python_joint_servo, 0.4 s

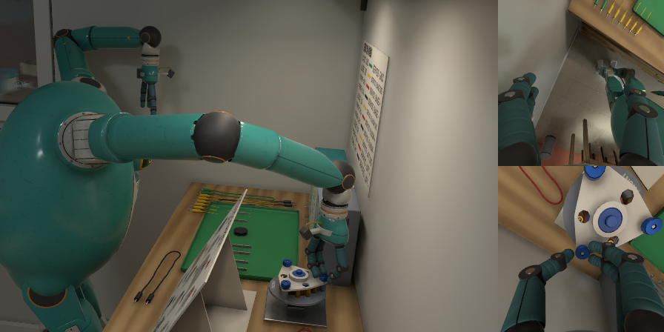R joints 101 80 -109 77 -68 67 87, 509 -461 99, 0 1 -100, -24 97 1, 21, tips 0 -19 145, 12 19 146, -12 18 146. L joints 85 122 -50 132 -56 95 -53, 253 376 298, 0 0 -100, 0 -100 0, 126, tips 0 75 145, 12 -74 147, -12 -74 147. Torso joints 472. Base. Camera -51 -1385 691, 34 89 -31, 94 -34 7
right.servo_j([1.771, 1.391, -1.911, 1.348, -1.179, 1.178, 1.516])
right.gripper.move(0.021)
right.move_thumb(0.000, -0.019, 0.145)
right.move_index(0.012, 0.019, 0.146)
right.move_middle(-0.012, 0.018, 0.146)
left.servo_j([1.476, 2.134, -0.865, 2.306, -0.977, 1.664, -0.925])
left.gripper.move(0.126)
left.move_thumb(0.000, 0.075, 0.145)
left.move_index(0.012, -0.074, 0.147)
left.move_middle(-0.012, -0.074, 0.147)
torso.move(0.472)
base.move(0.000, 0.000, 0.000)

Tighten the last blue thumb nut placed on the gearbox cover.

right.servo_j([1.727, 1.398, -1.834, 1.351, -1.216, 1.205, 0.584])
right.gripper.move(0.023)
right.move_thumb(0.000, -0.021, 0.145)
right.move_index(0.012, 0.020, 0.147)
right.move_middle(-0.012, 0.019, 0.146)
left.servo_j([1.478, 2.136, -0.863, 2.306, -0.974, 1.665, -0.925])
